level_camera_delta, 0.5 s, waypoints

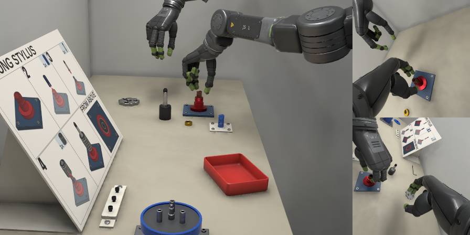R -28 275 1392, 0 100 0, -55 0 -83, 36, tips 15 21 124, 24 72 126, 7 72 125, -10 40 66, -22 39 60. L 80 350 1284, 0 100 0, 66 0 -75, 34, tips 15 -22 124, 24 -71 125, 6 -71 125, -10 -40 66, -22 -39 59. Base. Camera 427, 1 33 94, 100 -3 0

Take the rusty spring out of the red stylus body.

R500499499499499500499t500500500i500500500m500500500r500501500l500500500 L498513500500500500501t499499499i500500500m500500500r500500500l501501500 B500501500
